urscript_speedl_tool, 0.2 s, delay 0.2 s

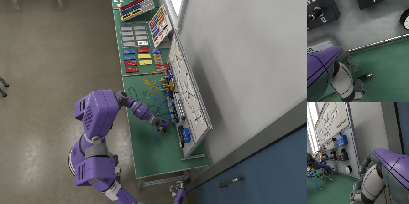R 268 1456 237, -26 50 82, 72 -47 51, 12, tips 18 28 106, 18 66 108, 6 43 74, -10 40 66. L 229 1561 673, 9 98 -19, -89 -1 -45, 11, tips 18 -29 106, 18 -65 108, 6 -43 74, -10 -40 66. Base. Camera 1576, 7 85 52, 100 -8 0

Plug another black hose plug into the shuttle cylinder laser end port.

speedl(in_tool([0.000, 0.000, 0.000, 0.00, 0.00, 0.00]), a=5) # right
rq_move(223) # right
set_thumb([0.000, 0.000, 0.000]) # right
set_index([0.000, 0.000, 0.000]) # right
set_middle([0.000, 0.000, 0.000]) # right
set_ring([0.000, 0.000, 0.000]) # right
speedl(in_tool([0.002, -0.001, 0.032, 0.00, 0.00, 0.00]), a=5) # left
rq_move(227) # left
set_thumb([0.000, 0.000, 0.000]) # left
set_index([0.000, 0.000, 0.000]) # left
set_middle([0.000, 0.000, 0.000]) # left
set_ring([0.000, 0.000, 0.000]) # left
set_base([0.000, 0.000, 0.00])
